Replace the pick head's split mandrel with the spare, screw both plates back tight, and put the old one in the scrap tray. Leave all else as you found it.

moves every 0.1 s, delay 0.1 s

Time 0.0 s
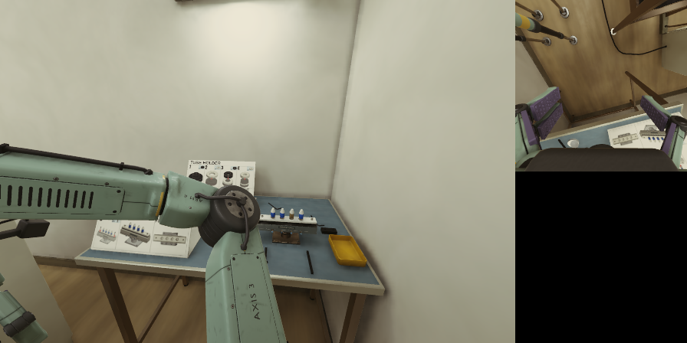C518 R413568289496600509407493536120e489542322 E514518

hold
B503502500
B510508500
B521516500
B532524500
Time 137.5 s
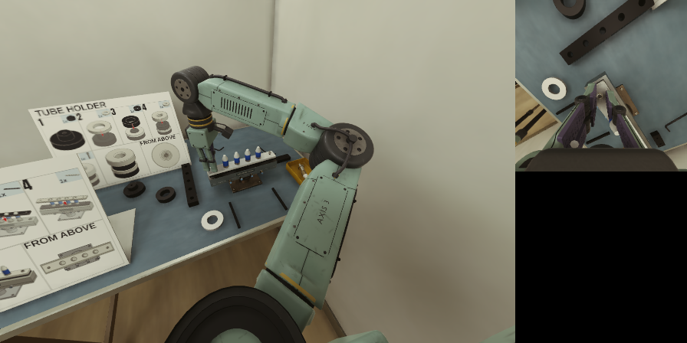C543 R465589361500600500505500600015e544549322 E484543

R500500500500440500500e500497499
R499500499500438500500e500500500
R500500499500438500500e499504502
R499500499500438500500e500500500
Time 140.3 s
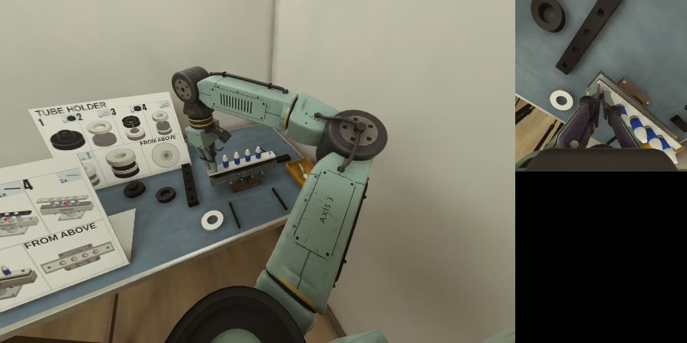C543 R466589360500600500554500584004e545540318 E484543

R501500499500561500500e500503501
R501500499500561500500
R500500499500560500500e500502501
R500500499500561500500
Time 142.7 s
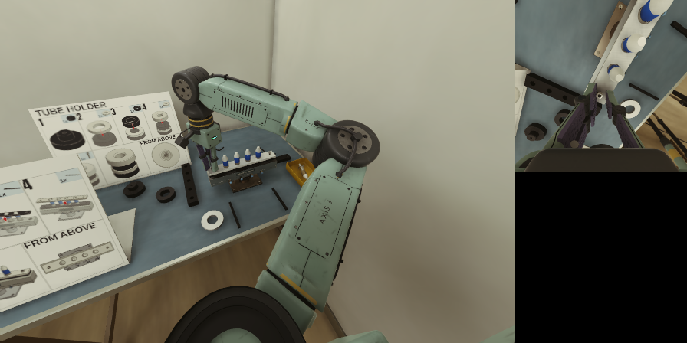C543 R466589360500600500584500446015e545547321 E484543

R500501501500439499500e499501501
R500500501500439499500e499501501
R500500501500439500500e499498500
R499500501500440500500e499501501
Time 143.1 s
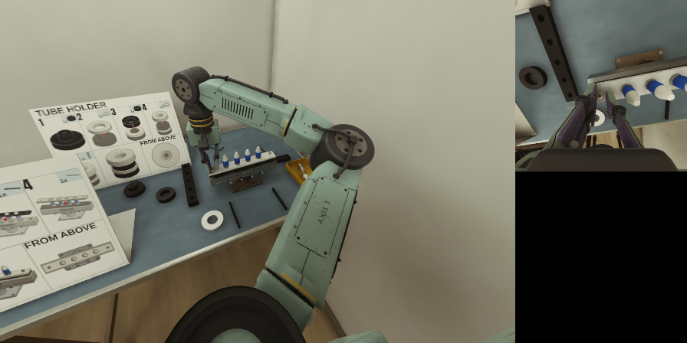C543 R466589360500600500595500532015e545550322 E484543

R500500500500440500500e499496499
R499500500500438500500e500500500
R499500501500440500500e500503501
R499500500500439500500e499500501
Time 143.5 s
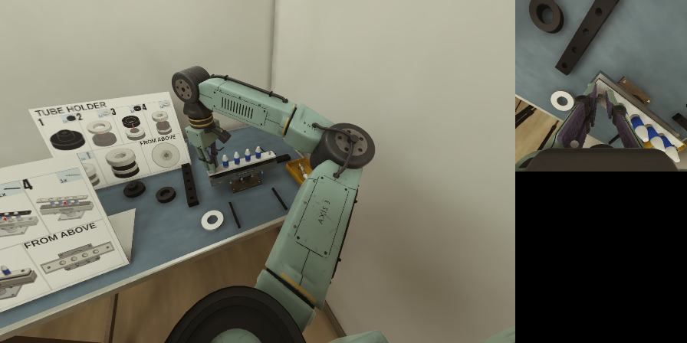C543 R466589360500600500537500593015e545549322 E484543

R499500500500439500500e499502501
R499500500500440500500e500497499
R499500500500440500500e500500500
R500499500500440500500e500496499
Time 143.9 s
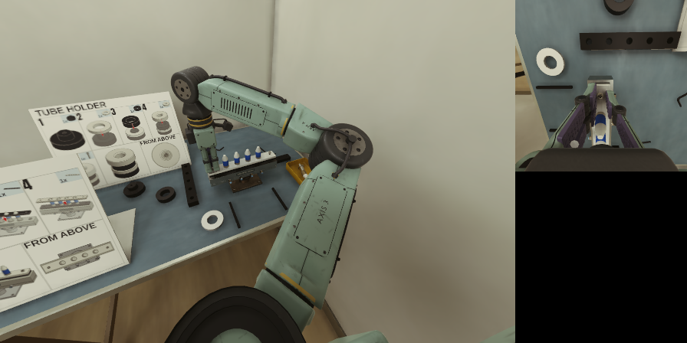C543 R465589360500600500452500588015e544549322 E484543

R500500499500439500500e500500500
R500500499500439500500e500504501
R499501499500440500500e500500500
R499500499500440500500e500503501
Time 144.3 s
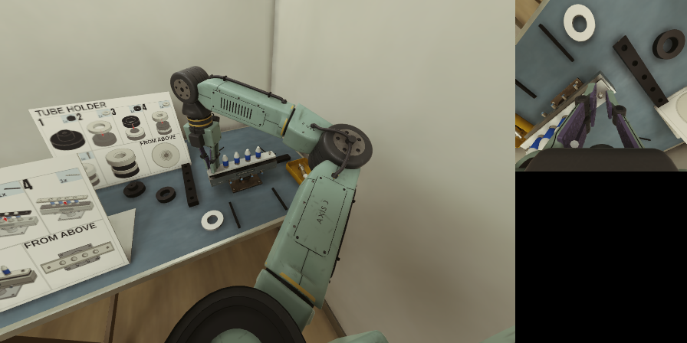C543 R465589360500600500402500518015e544549322 E484543

R500499499500444500500e501496498
R500500499500465500500e502492496
R501500500500485500500
hold
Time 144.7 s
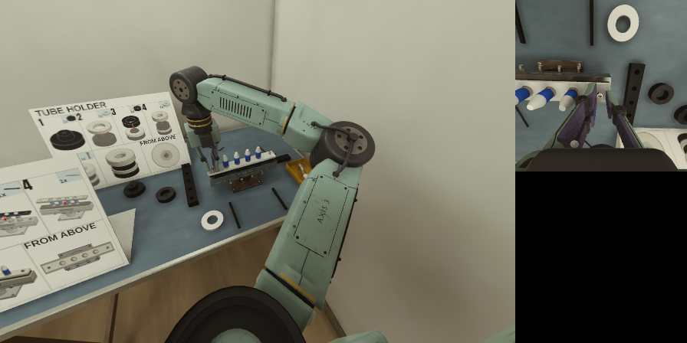C543 R465589360500600500410500456015e544548322 E484543

hold
R499500501500505500485
R499500501500513500500
R499501501500531500500e500489495
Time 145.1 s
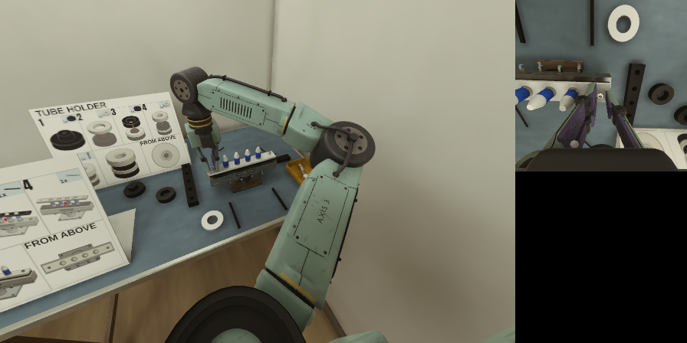C543 R465589360500600500409500459013e544548322 E484543

R500500501500549500500
R499500501501559500500e500480491
R500500501501560500500e500488495
R500500501500560500500
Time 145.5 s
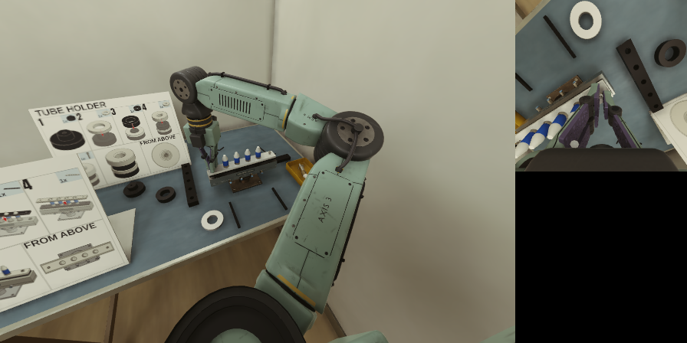C543 R465589360500600500404500527005e544542319 E484543

R500500501500562500500e500501500
R500500501500562500500
R501500501501562500500e502503500
R501500501501561500500
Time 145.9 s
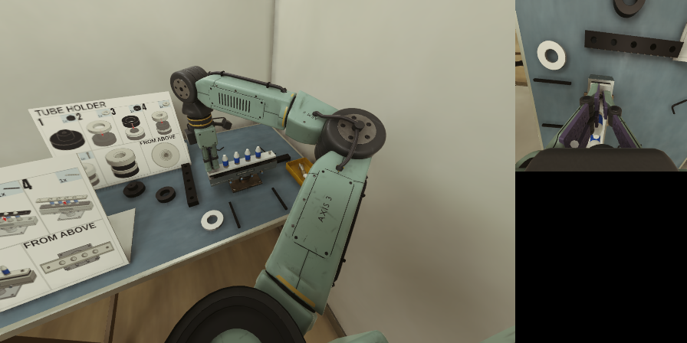C543 R465589361500600500460501592004e544540319 E484543

R501500501500561500500e502498498
R501500500500561500500e501500500
R501500500501560500500
R501500500501560500500e502501499
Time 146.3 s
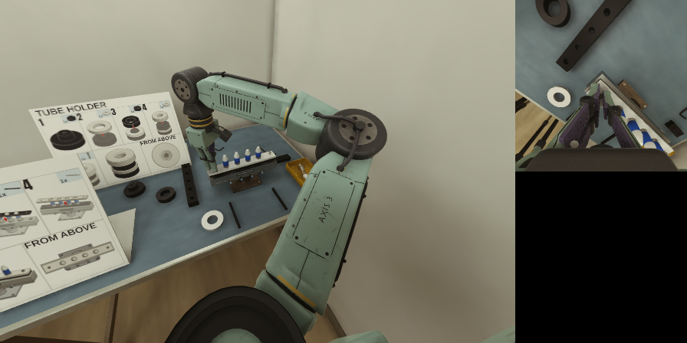C543 R466589361500600500546500589004e544541319 E484543

R500500500500560500500
R500500500500560500500e501502500
R500501499501561500500e501500500
R500501499501562500500e501503501
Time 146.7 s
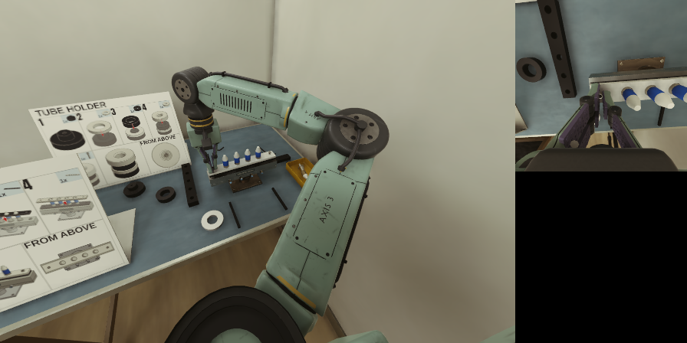C543 R466589360500600500598500521004e545540318 E484543

R500501499500560500500e501504501
R500501499500560500500e501502500
R499501499500561500500e500501501
R499501500500561500500e500500500
